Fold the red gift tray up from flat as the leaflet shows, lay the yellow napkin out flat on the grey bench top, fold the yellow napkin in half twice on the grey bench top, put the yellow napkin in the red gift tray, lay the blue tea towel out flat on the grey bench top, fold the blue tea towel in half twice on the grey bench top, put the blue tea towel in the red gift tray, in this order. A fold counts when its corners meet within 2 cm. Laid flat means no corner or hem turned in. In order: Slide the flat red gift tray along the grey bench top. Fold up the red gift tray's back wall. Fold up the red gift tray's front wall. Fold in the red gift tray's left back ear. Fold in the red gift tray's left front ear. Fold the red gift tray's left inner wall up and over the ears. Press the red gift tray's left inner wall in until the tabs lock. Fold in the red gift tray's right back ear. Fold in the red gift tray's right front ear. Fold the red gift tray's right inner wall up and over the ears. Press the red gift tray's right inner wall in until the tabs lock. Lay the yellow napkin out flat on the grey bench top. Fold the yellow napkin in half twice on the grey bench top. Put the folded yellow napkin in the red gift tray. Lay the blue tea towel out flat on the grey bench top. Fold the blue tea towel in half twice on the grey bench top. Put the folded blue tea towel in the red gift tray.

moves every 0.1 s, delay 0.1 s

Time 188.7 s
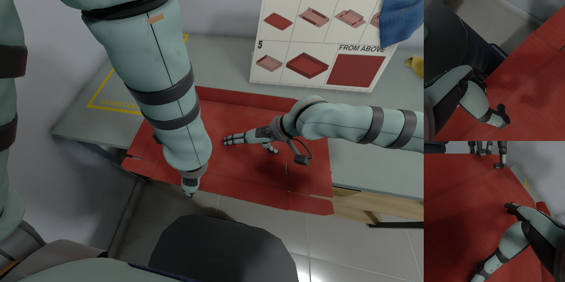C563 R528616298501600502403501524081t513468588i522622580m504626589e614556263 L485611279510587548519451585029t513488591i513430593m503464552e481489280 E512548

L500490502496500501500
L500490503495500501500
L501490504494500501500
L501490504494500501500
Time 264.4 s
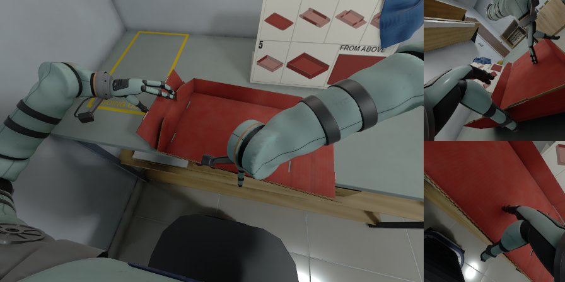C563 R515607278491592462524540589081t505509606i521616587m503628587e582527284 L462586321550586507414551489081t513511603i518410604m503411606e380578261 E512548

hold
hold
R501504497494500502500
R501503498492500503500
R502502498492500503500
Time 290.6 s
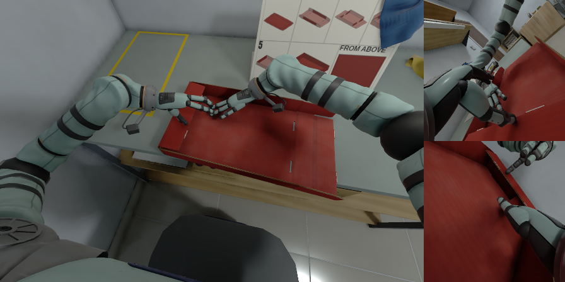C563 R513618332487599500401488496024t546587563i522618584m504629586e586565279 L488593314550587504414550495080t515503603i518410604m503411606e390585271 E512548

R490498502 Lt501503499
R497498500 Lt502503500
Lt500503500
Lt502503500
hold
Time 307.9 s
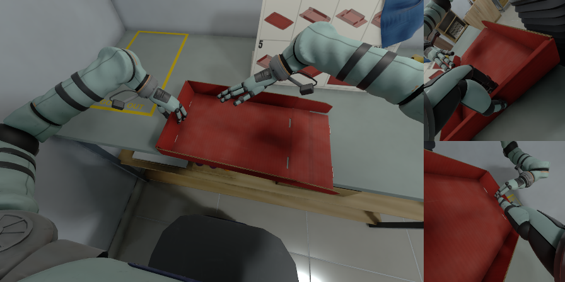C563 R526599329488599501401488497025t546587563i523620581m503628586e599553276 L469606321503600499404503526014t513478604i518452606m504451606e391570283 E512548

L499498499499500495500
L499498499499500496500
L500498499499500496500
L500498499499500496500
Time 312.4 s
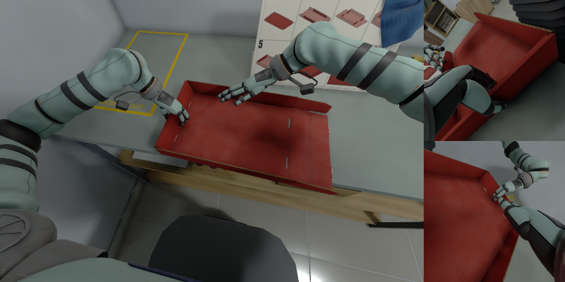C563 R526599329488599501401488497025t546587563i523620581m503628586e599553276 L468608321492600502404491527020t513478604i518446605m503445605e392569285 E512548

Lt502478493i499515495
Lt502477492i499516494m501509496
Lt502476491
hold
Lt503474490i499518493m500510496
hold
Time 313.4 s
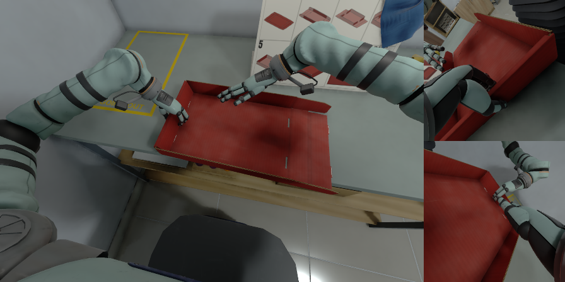C563 R526599329488599501401488497025t546587563i523620581m503628586e599553276 L468608321492600502404491527019t513477604i516447605m503446605e392569285 E512548

Lt504469486i501521491m500512495
L500499499
Lt502467485i494521491
Lt502466484i492520490
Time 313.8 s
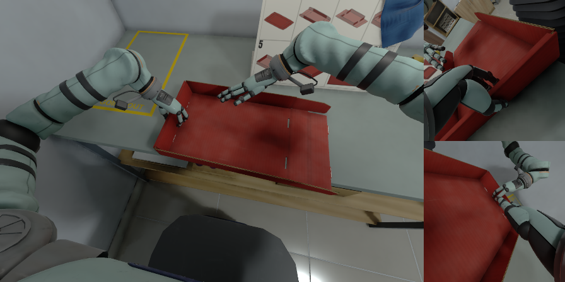C563 R526599329488599501401488497025t546587563i523620581m503628586e599553276 L468608321492600502404491527016t515478604i524450605m503448604e392569285 E512548

hold
hold
hold
hold
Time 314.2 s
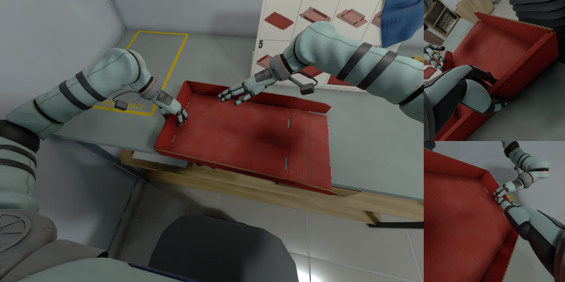C563 R526599329488599501401488497025t546587563i523620581m503628586e599553276 L468608321492600502404491527015t515477604i522450604m503449604e392569285 E512548

hold
Li494520490m501509496
hold
hold
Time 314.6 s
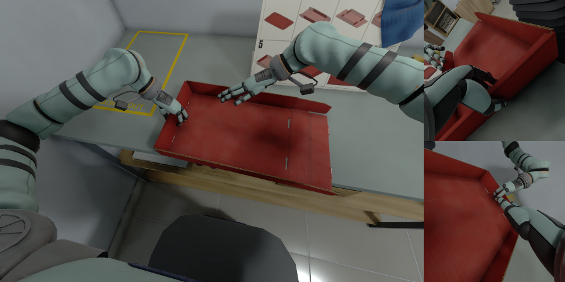C563 R526599329488599501401488497025t546587563i523620581m503628586e599553276 L468608321492600502404491527014t514476604i521450604m503449604e392569285 E512548

L500499499499500498500
L499498500499500496500
L499498500499500495500
L499498499499500495500
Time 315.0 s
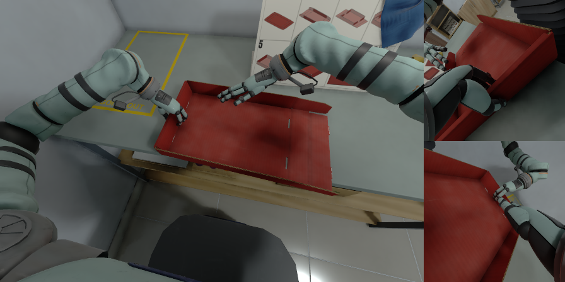C563 R526599329488599501401488497025t546587563i523620581m503628586e599553276 L467608321496600501404496527013t514475603i520450604m503449604e392569284 E512548

L499497499499500495500
L499497499499500495500i497522489
L500498499498500495500
L500498499498500495500
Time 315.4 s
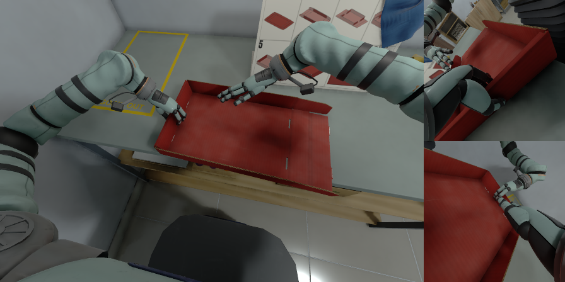C563 R526599329488599501401488497025t546587563i523620581m503628586e599553276 L467608321505600498404505527011t512473603i517449604m503449604e390571282 E512548

L500497499499500494500t505472486i500522489
L499498499499500494500
L499498499499500495500
L500497499499500495500
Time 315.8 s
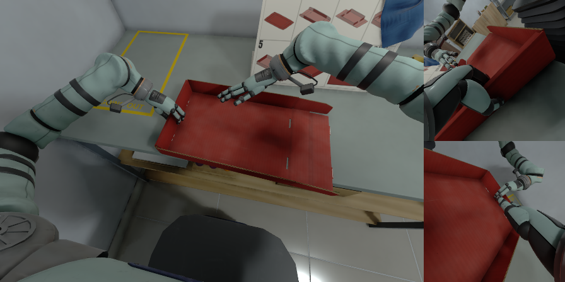C563 R526599329488599501401488497025t546587563i523620581m503628586e599553276 L467608321512599497405513527010t512472602i516449604m503449604e390573280 E512548

L500497499498500494500t505474488m501510495
L500498499498500494500
L499498499499500494500
L499498499499500495500t505477489
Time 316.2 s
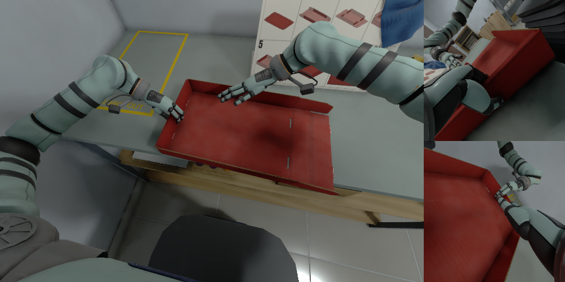C563 R526599329488599501401488497025t546587563i523620581m503628586e599553276 L467607321522597494406523526007t512469601i516449604m503449604e389575278 E512548

L500498499499500497500
hold
Lt504477490i500525488m501513495
hold
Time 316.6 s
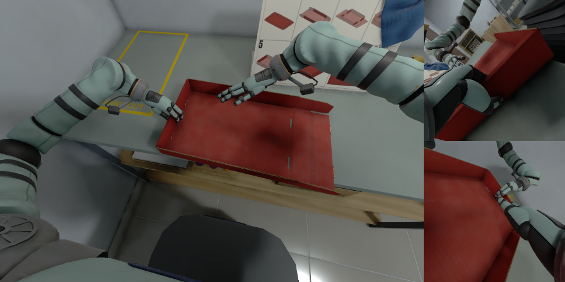C563 R526599329488599501401488497025t546587563i523620581m503628586e599553276 L467607321524597493407525526003t513467601i517452604m504451604e389576278 E512548

hold
Lt504476488m500510495
hold
hold
L501498499501500502500
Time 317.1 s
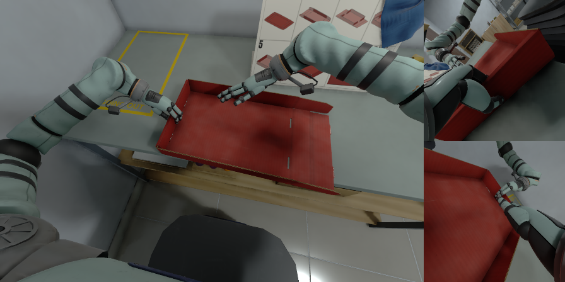C563 R526599329488599501401488497025t546587563i523620581m503628586e599553276 L467607321524597493407525526003t513468602i517453605m505452604e389576278 E512548

L501499499502500505500
L501499498502500506500
L502499498502500506500
L502500499502500507500
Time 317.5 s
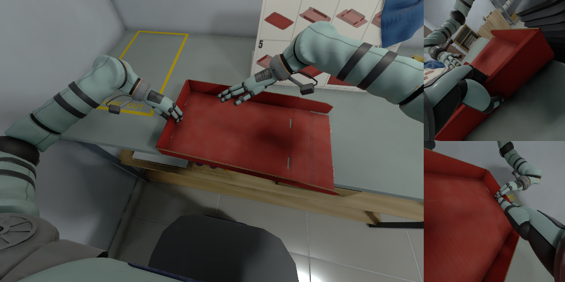C563 R526599329488599501401488497025t546587563i523620581m503628586e599553276 L467608321516599496405517527003t513469602i517453605m505452604e389574279 E512548

L502499499502500507500
L501499498501500506500
L501499499501500506500
L501500499502500506500
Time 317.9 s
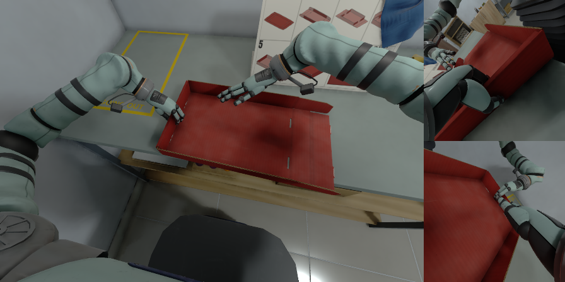C563 R526599329488599501401488497025t546587563i523620581m503628586e599553276 L467608321507600498404508527003t513469603i517454604m505453604e390572281 E512548

L501500499502500506500
L501500499502500506500
L501500499502500507500
L501501499502500507500
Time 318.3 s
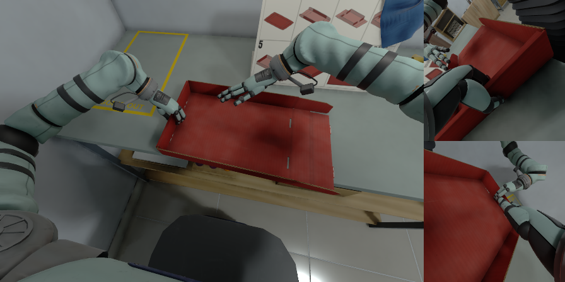C563 R526599329488599501401488497025t546587563i523620581m503628586e599553276 L467609321498600500404498527003t513469603i517454604m505453604e391570283 E512548

L501501499501500506500t504473486i499522487m499508496
hold
L500501499501500501500
hold
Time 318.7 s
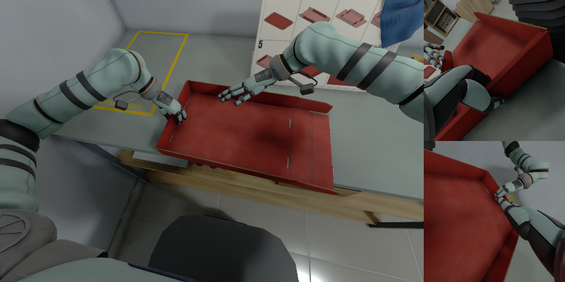C563 R526599329488599501401488497025t546587563i523620581m503628586e599553276 L467609321491600502404491527003t513470603i518455604m504454603e392568285 E512548

hold
hold
R492499503
R484499506
R476499509500501500500
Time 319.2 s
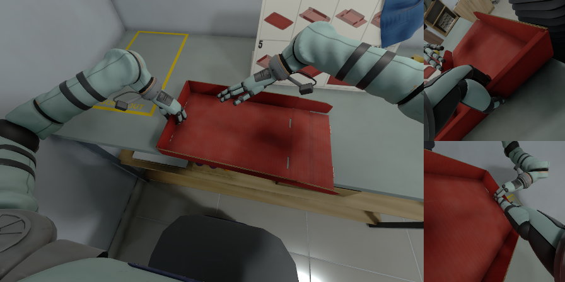C563 R523599330488599501401488497025t546587563i523620581m503628586e595554278 L467609321491600503404491527003t513470603i518455604m503454603e392568285 E512548

R470499511500502500500
R468499513501502500500
R468500513501502500500 Lm501506498
R468500513501502500500
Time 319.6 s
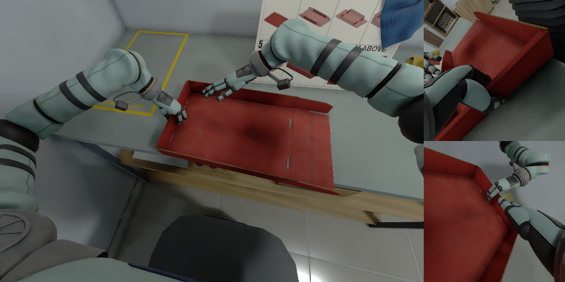C563 R510599336488599501401488499025t546587563i523620581m504628586e582554283 L467609321491600503404491527003t513470603i518455604m503454603e392568285 E512548

R469501512501502500500e464498509
R470501511501502500500
R472501510501502500500
R481504507
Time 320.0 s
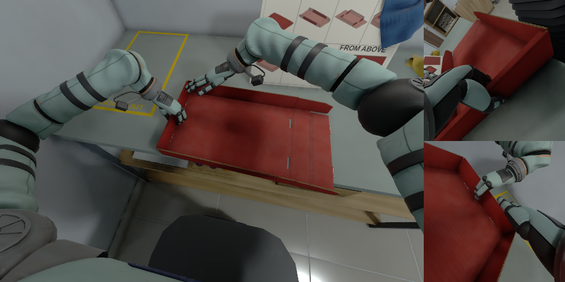C563 R497601342488599501401488502025t546587563i523620581m504628586e567554287 L467609321491600503404491527003t513470603i518455604m505454604e392569285 E512548

R491507503
R497505501
hold
hold
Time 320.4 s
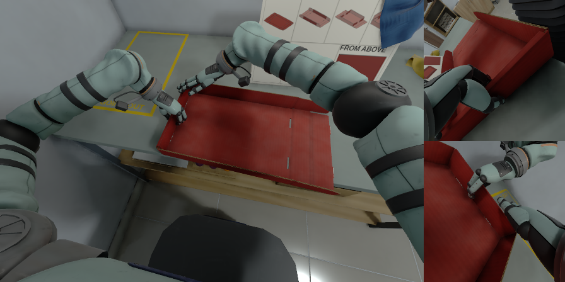C563 R493603344488599501401488502025t546587563i523620581m504628586e563555287 L467609321491600503404491527003t513470603i518455604m505454604e392569285 E512548

hold
hold
R501500499
R500502499
R500502499
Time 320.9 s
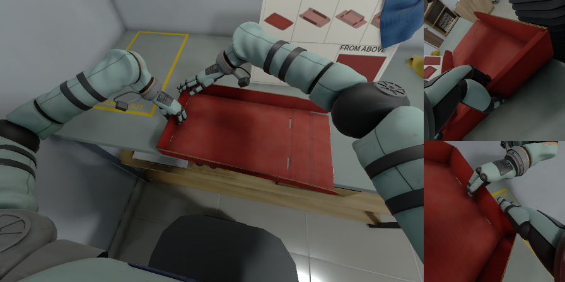C563 R493604344488599502401488502025t546587563i523620581m504628586e563556287 L467609321491600503404491527003t513470603i518455604m505454604e392569285 E512548

R501502499
R501502498
R501501498
R501501498
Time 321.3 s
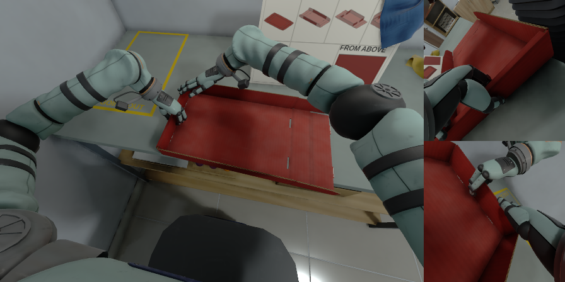C563 R493605344488599502401488502025t546587563i523620581m504628586e563556286 L467609321491600503404491527003t513470603i518455604m505454604e392569285 E512548

R500501498
R500502498
R501502498
R501502498
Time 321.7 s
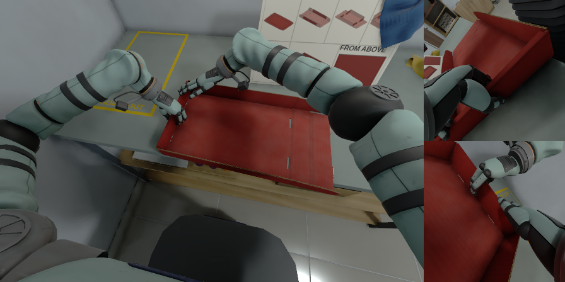C563 R493607344487599502401487502025t546587563i523621580m503629586e563557286 L467609321491600503404491527003t513470603i518455604m505454604e392569285 E512548

R501503498500500499500
R500504498
hold
R501502499i500498503
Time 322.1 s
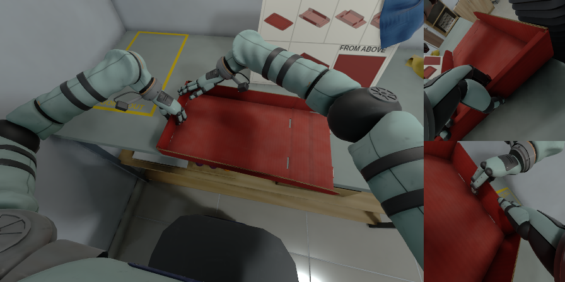C563 R493608344487599502401487503027t546587563i522623578m503630584e562558286 L467609322491600503404491527004t513470603i518455604m505454604e392569285 E512548

hold
Ri500497504
Ri500496505m500498503
R500502498i500494507m500497503
R500503498i500494507m500498503
R501504498m500498501
R501505498i500494507m500497502
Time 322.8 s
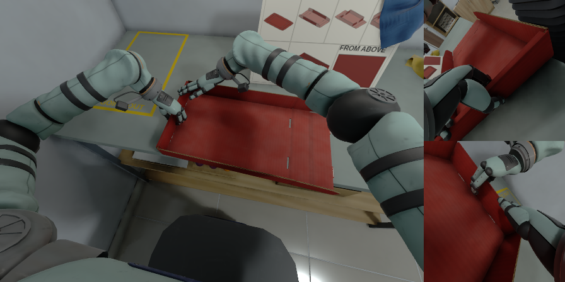C563 R493608344486599502401486503027t546587563i522623578m503630584e562559286 L467609322491600503404491527004t513470603i518455604m505454604e392569286 E512548

R501505499i500493508
R501506499i500493509m501496504
R501508499i500492509
R501509498i500491510m501496504
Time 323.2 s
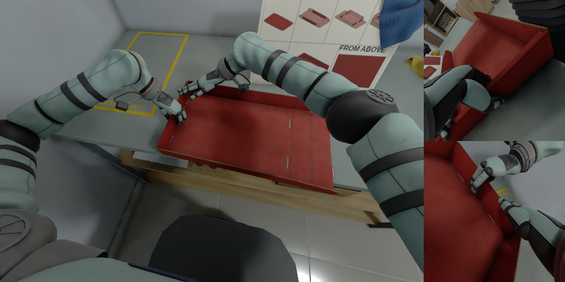C563 R492608344485599502401485503027t546587563i523623578m504631584e562559286 L467609322491600503404491527004t513470603i518455604m505454604e392569286 E512548

R500499499500500500500m500496504 L500499500
Ri500490510m500495504
Rm500497501
hold
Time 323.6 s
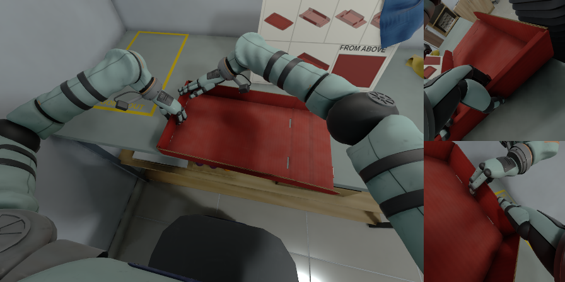C563 R492607344482598502402482503024t546587563i523620582m504627588e563560286 L468609322491600502404491527004t514470603i518455604m505454604e393569286 E512548

Ri499494506
R502502499m500500498
Rm500501497 Lt503473487i498521488
R502497498m499502497 Lt501486495i499510495m500503499
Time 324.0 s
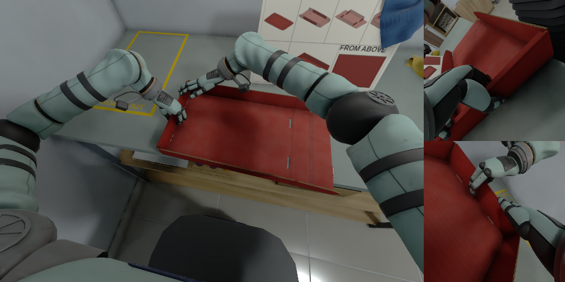C563 R492608344483598502402483503024t546587563i523620581m504626586e563560286 L468609322491600503404491527004t514470603i518455604m505453604e393569286 E512548

R504491498i498493507m499501500 Lt500501500i499500500m500499500
R508484497500501498500m500503499 L500498499i500499500
R514477497500502499500i499500501m500502500 L501496499t500501500i500499500m500498500
R521477496500503499500i500505495m500500501 L501492499t500501500i501498500m500498500
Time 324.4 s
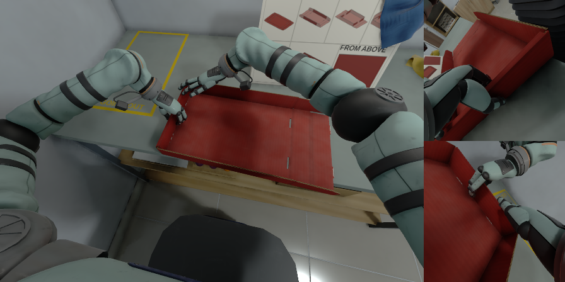C563 R494603343484599502401484504022t546587563i522614588m503629584e568556286 L467609321491600503404491527008t513473604i517453604m505452604e393568285 E512548

R527482496500504499500i501506494 L500486498500499499500t500502500i500497500m500497500
R530485496500505499500i501502498 L500479498500498498500t500509500i500489500m500490500
R531486496499505499500i500500499e527489495 L500474499500497497500t500511501i500487501m499488501
R532486497499505499500i500501499 L502472500499497497500t500509501m499490501
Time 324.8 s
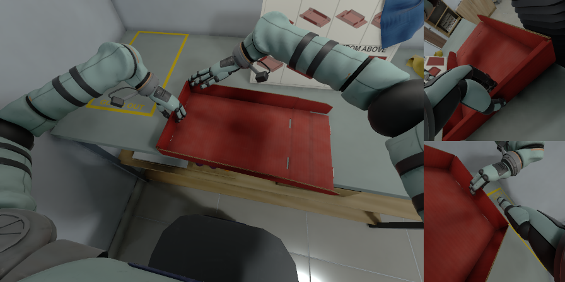C563 R506595342486599504402486510024t546587563i522618584m503629585e582551284 L467602321493600503403493525019t513477604i518446604m505446604e391564285 E512548

R532486498499505499500i500502498 L505471502499496496500
R531486498499506499500i500502497 L510473504499495495500t500501500
R531488497499506499500i500502497 L515476506499494494500
R527489497500504499500 L516481506499494494500m500499500
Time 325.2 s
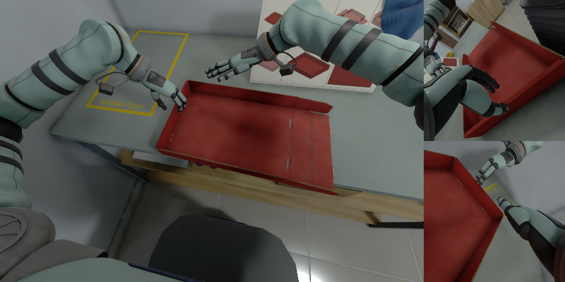C563 R520589341488599504403488519024t546587563i522620583m503629585e593547279 L470590323500600501402500518033t513484604i518438605m504438605e391560287 E512548

R521491497500503499500 L513486505499495495500
R513494498i501502498 L508491502499497497500
L503495500500499498500
hold
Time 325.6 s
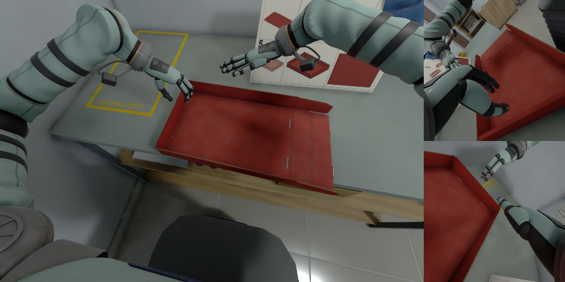C563 R527587341489599504403488523024t546587563i522620583m503629585e597546277 L475585325506600499401506512033t513484604i518438605m504438605e393560289 E512548

Ri500502498
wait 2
Rt501500500
Rt511492504i499496504m500498503
Rt519470519i497486514m500488511
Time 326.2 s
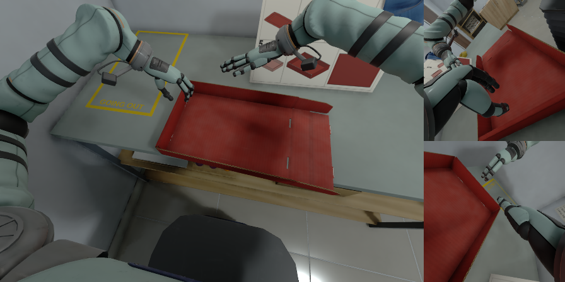C563 R527587341489599504403489523025t547587563i522621581m503629585e597546277 L475585325507600500401507512033t513484604i518438605m504438605e393560289 E512548

Rt510445534i496477519m500474517
Rt480425538i497478515m500470515
Rt454428526i498482510m500473509
Rt457454512m500484504
